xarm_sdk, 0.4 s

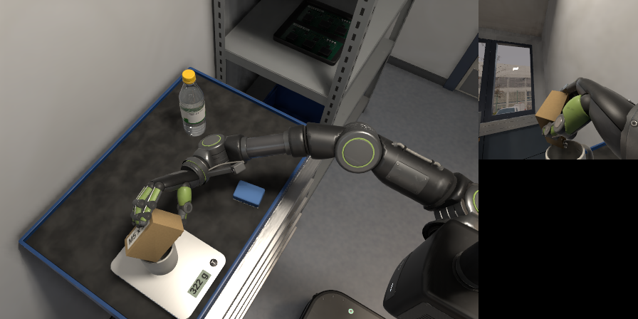R 564 201 198, -38 89 -26, 60 45 66, 63, tips 15 8 113, 25 89 113, 6 85 115, -12 85 111, -28 84 97. Camera 286 380 912, 27 -46 -85, -84 -54 2
arm.set_servo_cartesian([563.7, 201.0, 197.7, 111.4, -44.9, -172.5])
arm.set_gripper_position(644)
arm.move_thumb(15.4, 7.7, 113.3)
arm.move_index(24.7, 88.9, 112.7)
arm.move_middle(6.2, 85.5, 114.6)
arm.move_ring(-11.8, 85.5, 111.2)
arm.move_little(-28.4, 84.2, 96.9)

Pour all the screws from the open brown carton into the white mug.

arm.set_servo_cartesian([575.0, 191.2, 191.9, 98.5, -51.2, -162.9])
arm.set_gripper_position(503)
arm.move_thumb(18.2, 28.9, 111.4)
arm.move_index(24.1, 86.6, 113.0)
arm.move_middle(6.1, 79.8, 114.0)
arm.move_ring(-11.6, 83.2, 111.2)
arm.move_little(-28.7, 85.6, 96.3)
